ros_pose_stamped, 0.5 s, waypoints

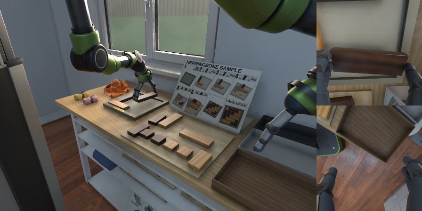R 659 -69 1009, 0 0 -100, 100 0 0, 126, tips 0 -75 146, 12 74 147, -12 74 147. L 242 632 845, 1 1 -100, 71 71 1, 126, tips 0 79 143, 12 -78 144, -12 -78 145. Base. Camera 384 -430 1269, -6 91 -42, 100 6 -1
right_pose: {position: {x: 0.6586, y: -0.0689, z: 1.0085}, orientation: {x: -0.707, y: -0.707, z: 0.002, w: 0.001}}
right_gripper: {position: 0.1261}
right_thumb: {thumb_x: 0.0000, thumb_y: -0.0748, thumb_z: 0.1456}
right_index: {index_x: 0.0115, index_y: 0.0736, index_z: 0.1467}
right_middle: {middle_x: -0.0115, middle_y: 0.0736, middle_z: 0.1467}
left_pose: {position: {x: 0.2416, y: 0.6319, z: 0.8454}, orientation: {x: 0.383, y: 0.924, z: 0.005, w: 0.004}}
left_gripper: {position: 0.1261}
left_thumb: {thumb_x: 0.0000, thumb_y: 0.0787, thumb_z: 0.1431}
left_index: {index_x: 0.0115, index_y: -0.0778, index_z: 0.1442}
left_middle: {middle_x: -0.0115, middle_y: -0.0776, middle_z: 0.1446}
base: {forward: 0.0000, left: 0.0000, turn_left: 0.000}

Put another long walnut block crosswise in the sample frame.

right_pose: {position: {x: 0.6584, y: -0.0688, z: 1.0086}, orientation: {x: -0.707, y: -0.707, z: 0.002, w: 0.001}}
left_pose: {position: {x: 0.1788, y: 0.6899, z: 0.8440}, orientation: {x: 0.328, y: 0.945, z: 0.009, w: 0.001}}
left_gripper: {position: 0.1242}
left_thumb: {thumb_x: 0.0000, thumb_y: 0.0654, thumb_z: 0.1480}
left_index: {index_x: 0.0115, index_y: -0.0677, index_z: 0.1479}
left_middle: {middle_x: -0.0115, middle_y: -0.0644, middle_z: 0.1493}
base: {forward: 0.0000, left: -0.0001, turn_left: 0.000}
